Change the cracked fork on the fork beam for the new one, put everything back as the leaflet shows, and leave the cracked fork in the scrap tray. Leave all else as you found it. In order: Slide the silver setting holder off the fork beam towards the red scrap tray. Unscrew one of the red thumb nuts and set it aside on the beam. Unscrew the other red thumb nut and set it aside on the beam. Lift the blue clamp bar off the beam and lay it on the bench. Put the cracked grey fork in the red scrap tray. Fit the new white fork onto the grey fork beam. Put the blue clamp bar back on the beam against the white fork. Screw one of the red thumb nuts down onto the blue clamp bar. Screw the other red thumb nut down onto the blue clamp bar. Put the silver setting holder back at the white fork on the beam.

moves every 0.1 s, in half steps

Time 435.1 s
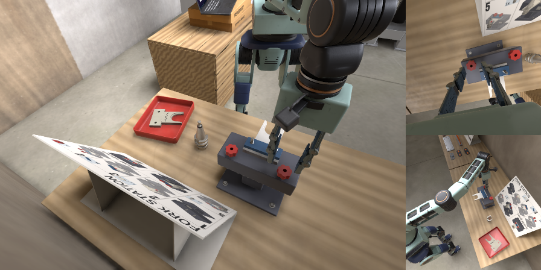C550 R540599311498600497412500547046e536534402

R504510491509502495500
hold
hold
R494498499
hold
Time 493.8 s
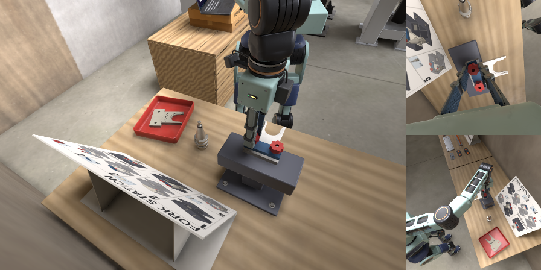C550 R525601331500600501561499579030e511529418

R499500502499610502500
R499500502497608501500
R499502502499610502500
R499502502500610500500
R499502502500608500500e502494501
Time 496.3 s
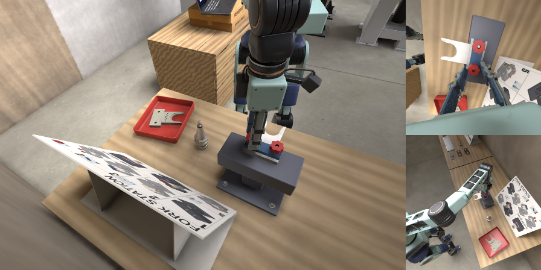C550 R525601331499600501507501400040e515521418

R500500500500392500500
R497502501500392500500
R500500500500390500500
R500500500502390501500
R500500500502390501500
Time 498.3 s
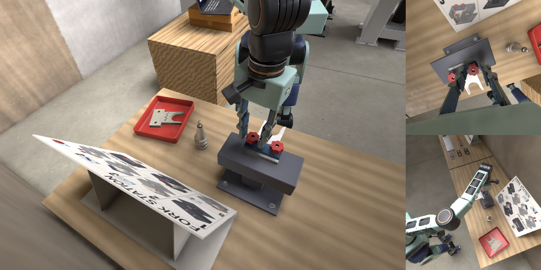C550 R524601331500600501420499560040e510532418

R502500501500436500500
hold
R500500500500498500500
R500500500500500500481
hold
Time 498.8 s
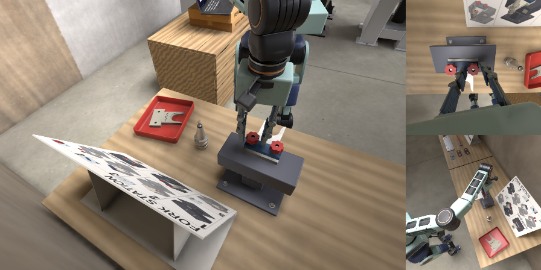C550 R525601331500600500403500525037e510533418

R498500499
hold
hold
hold
hold
hold
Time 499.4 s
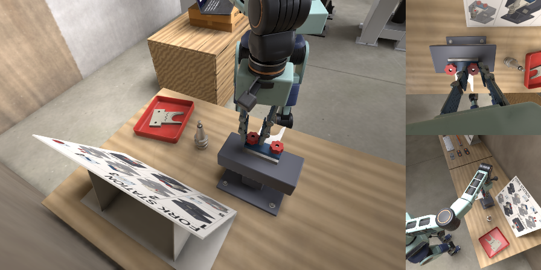C550 R525601331500600501403500525030e510533418

R498500499500546500500
R498500499500592500500
R498500499500610500500e502496501
R498500499498612499500
R498500499498610499500
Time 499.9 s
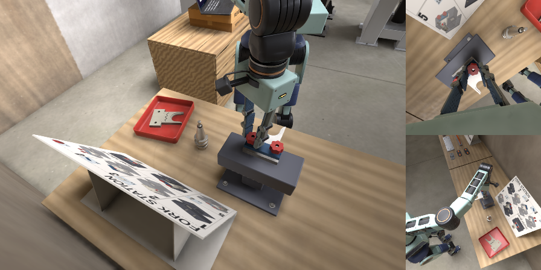C550 R525601331500600501455499589030e511531418

R498500499498610499500
R498500499498608499500e498494504
R497500501497610501500
R497500501497610501500
R499500502497610501500e497496503
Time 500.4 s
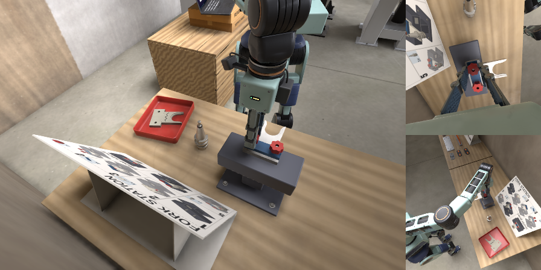C550 R525601331500600501553499585030e511529418

R499500502497610501500
R499500502499612502500
R499500502499610502500
R499500502499608502500
R499500502499608502500
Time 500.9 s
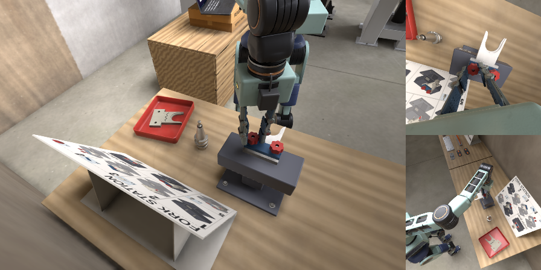C550 R525601331500600501600500498030e512527418

R499500502499610502500
R501500503500610500500
R501500503500610500500e503492499
R501500503500610500500
R501500503500610500500
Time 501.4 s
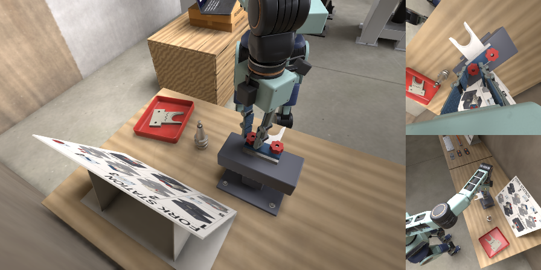C550 R524601331500600501550501413030e513524418

R501500503500610500500
R502500501500610500500
R502500501498610499500
R502500501498610499500e504490502
R502500501498610499500
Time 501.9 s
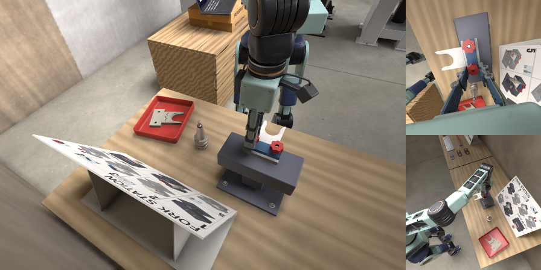C550 R524601331500600501451501413030e515520418

R502500501498602499510
R502500501499564502500
hold
hold
R498500499498492499500
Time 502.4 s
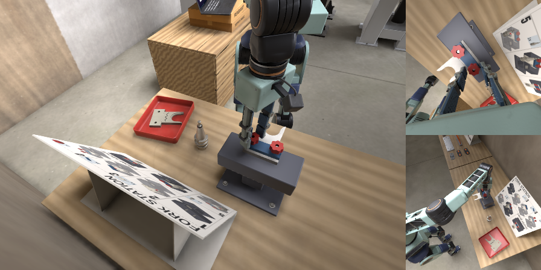C550 R525601331499600501421500438040e516518418

R498500499500454500500
R500500500500412500500
R501500498500394500500
R500500500502390501500e489522499
R500500500502390501500
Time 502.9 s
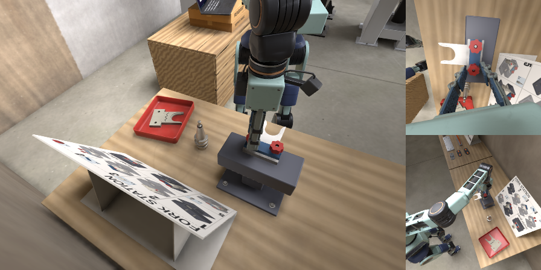C550 R525601331500600501495501400040e514521418

R498502499502390501500
R497500501500390500500
R500500500500390500500
R500500500502390501500
R503500499502390501500
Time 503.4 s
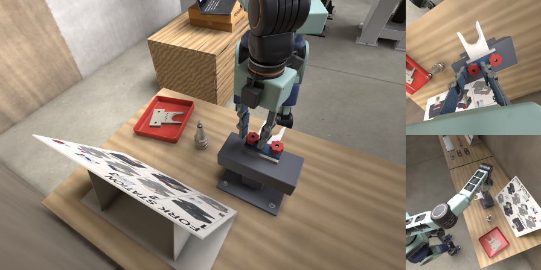C550 R524601331500600501583501444040e513524418

R502500501500390500500
R500500500500390500500e493516501
R498500499502392501500
R500502500502390501500
R500500500500390500500
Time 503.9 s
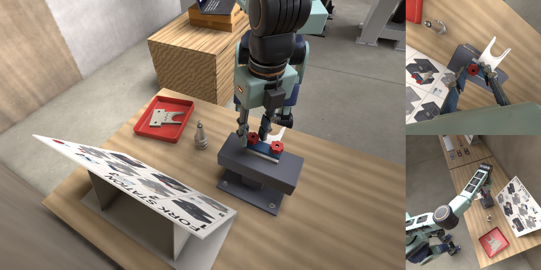C550 R525602331500600501590500543040e512528418

R500500500500390500500
R500500500502390501500
R500500500502390501500e496514498
R500500500500390500500
R497500501500390500500
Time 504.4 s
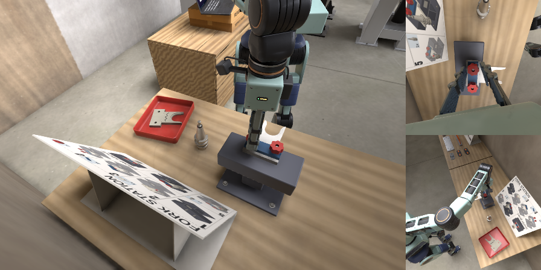C550 R524601331500600500510500600040e511530418

R500500500502390501500
R503500499502388501500
R501500498502390501500
R497500501502392501500e498512499
R500500500502390501500
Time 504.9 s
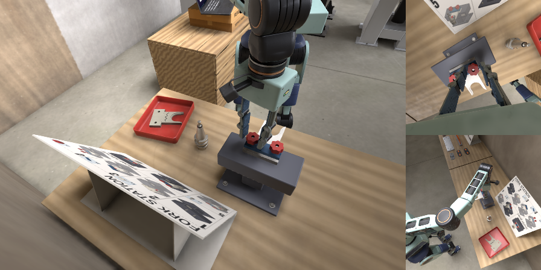C550 R524601331500600501419499559040e510532418

R500500500500398500500
R500500500500436500500
hold
hold
R500500500500500500480
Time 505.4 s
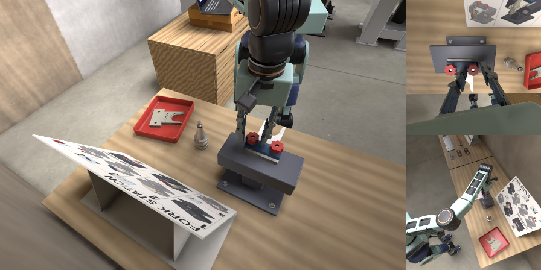C550 R524602331500600501403500524040e510533418

hold
hold
hold
R500500500
hold
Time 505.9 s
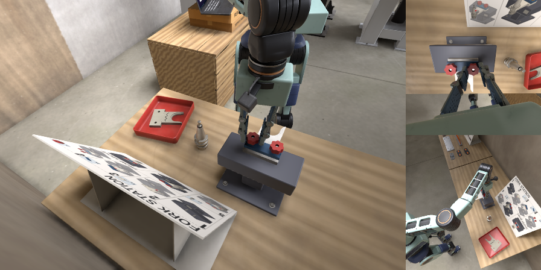C550 R525602331500600500403500524030e510533418

hold
hold
R500500500500546500500
R500500500500592500500
R500500500500610500500e503498499
R500500500500612500500
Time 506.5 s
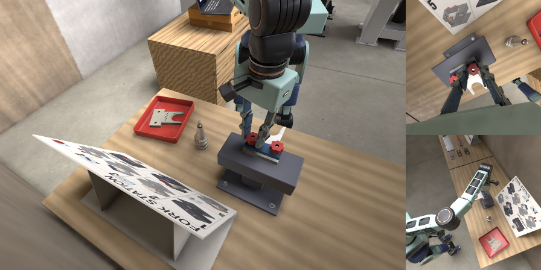C550 R525602331500600501429499570030e510532418

R500500500498610499500
R500500500498610499500
R500500500498610499500
R499500502498610499500e497498503
R499500502497610501500
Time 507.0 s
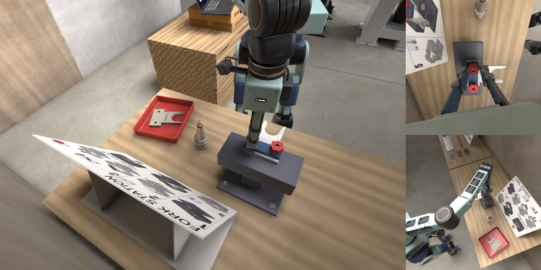C550 R525602331500600502535499594030e511530418

R499500502497610501500
R499500502497608501500
R499500502497610501500
R499500502499610502500
R499500502499610502500
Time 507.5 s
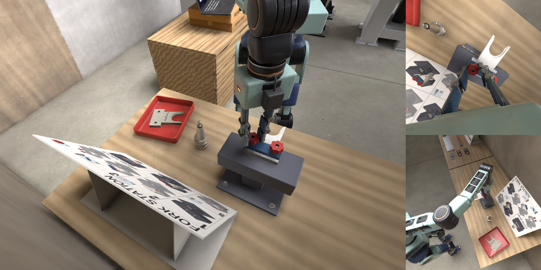C550 R525602331500600501598499519030e512528418

R499500502499610502500e501492503
R499500502499610502500
R499500502499610502500
R501500503500610500500
R501500503500610500500
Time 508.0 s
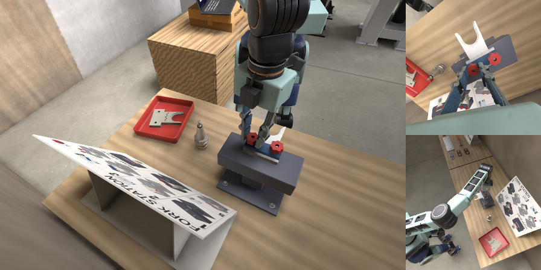C550 R524602331500600500567500425030e513524418

R501500503500610500500e503494499
R501500503500612500500
R502500501500610500500
R502500501498610499500
R502500501498610499500
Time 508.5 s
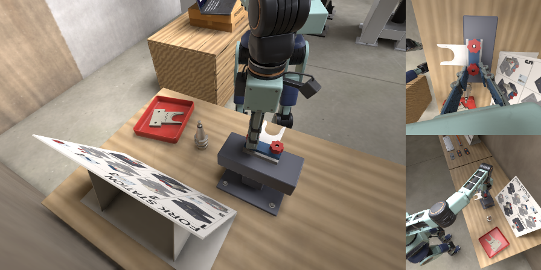C550 R524602331500600501479501402030e514522418

R502500501498610499500
R502500501498604499510
R502500501500566500500
hold
R498500499
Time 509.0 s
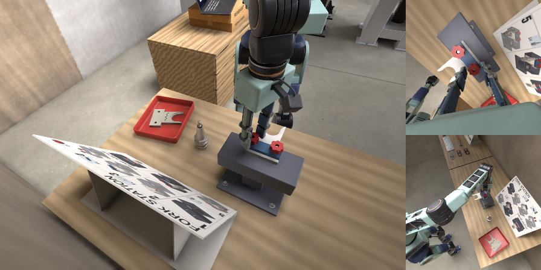C550 R525602331500600501421501439040e516519418

R498500499499492502500
R500500500499454502500
R500500500500412500500
R498500499501394498500e488520503
R498500499500388500500
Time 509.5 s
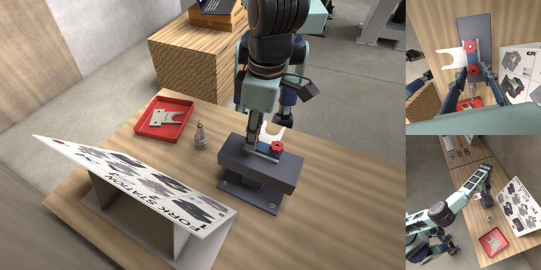C550 R524602331500600501474501403040e515521418

R500500500500390500500
R502500501502390501500
R500500500502390501500
R500500500500390500500e491516500
R500500500500388500500
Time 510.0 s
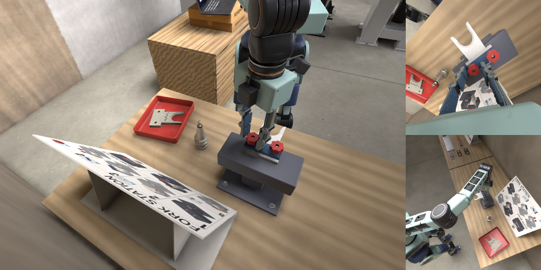C550 R525602331500600501570501429040e513524418

R500502500500388500500
R500500500500390500500
R500500500502390501500
R500500500502390501500
R501500498500390500500e496514500
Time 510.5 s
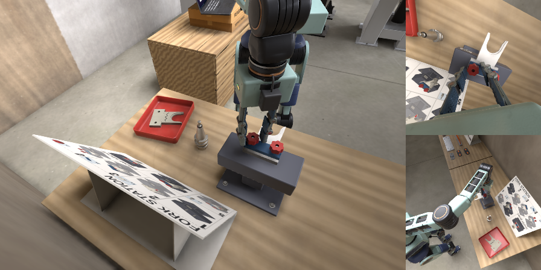C550 R525602331500600501599500514040e512527418

R500500500500390500500
R500500500500388500500
R500500500500390500500
R500500500502390501500
R497500501502390501500e498512499
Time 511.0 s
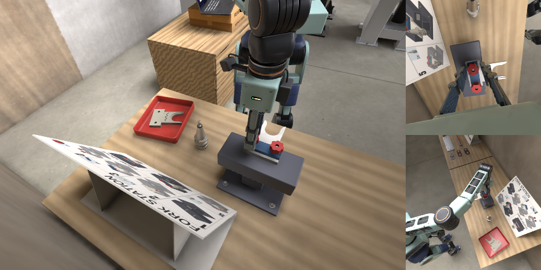C550 R525602331500600501539499592040e511529418

R500500500500390500500
R500500500500390500500
R500500500502390501500
R500500500502388501500
R500500500500388500500e496512498
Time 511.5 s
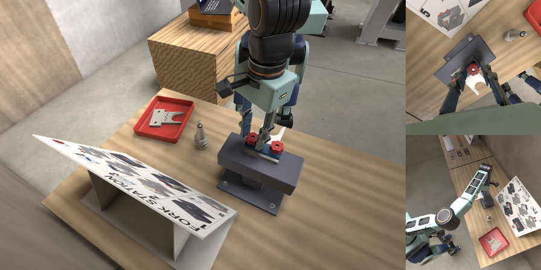C550 R525602331500600501432499573040e510532418

R500500500500390500500
R500502500502398501500
R501500498502436501500
R500500500500478500500
R500500500500496500500
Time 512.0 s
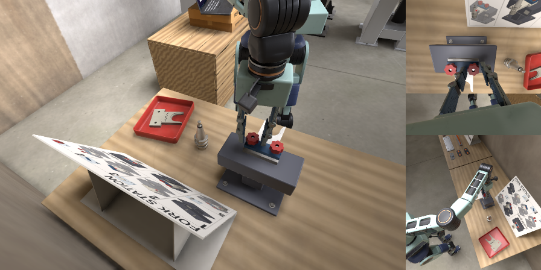C550 R525602331500600501403500523040e510533418

R500500500500500500481
hold
hold
hold
hold
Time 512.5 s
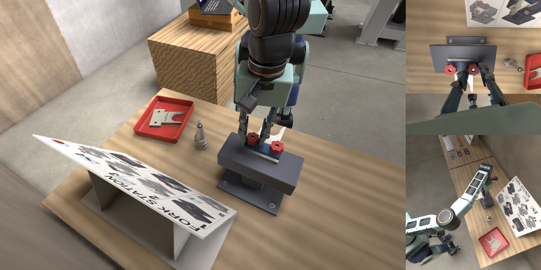C550 R525602331500600501403500522030e510533418

hold
hold
hold
R500500500500544500500
R500500500500588500500
R500500500498604499500e497500501
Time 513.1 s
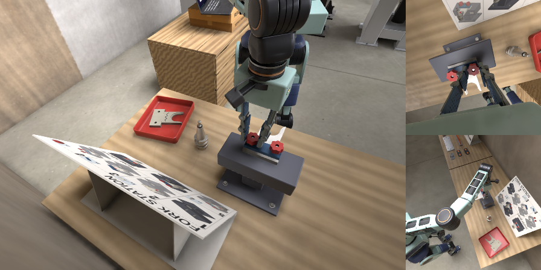C550 R525602331500600501420499560030e511532418

R500500500498606499500
R500500500498606499500
R500500500498604499500
R500500500498606499500
R497500501500600500500
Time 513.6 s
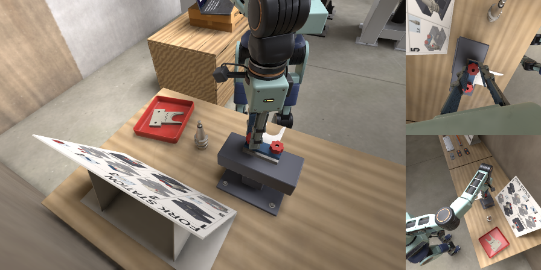C550 R525602331500600501496499600030e511531418

R497498501500564500500
hold
hold
hold
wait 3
R500498500499502502516
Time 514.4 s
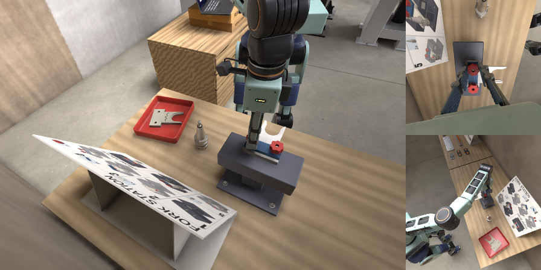C550 R525602331500600501523499597030e511530418

hold
R500498500500502500500
hold
hold
hold
hold
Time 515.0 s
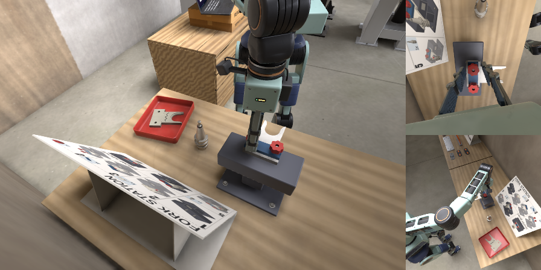C550 R525602331500600501524499597046e511530418

hold
R500482500
R498462504499498502510
R489450515497490505500e488476517
R478454529497482512500
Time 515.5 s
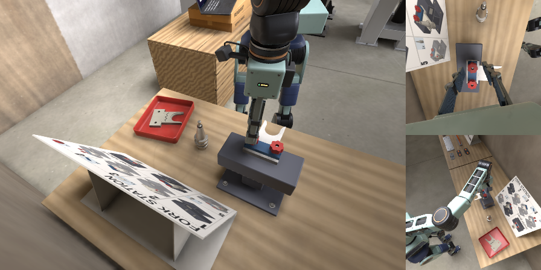C550 R523594333497600500519501598056e510527420

R469480539497476516500
R467504544496472518500
R464520545495472520500
R464522545493470519500
R464524545494470517500
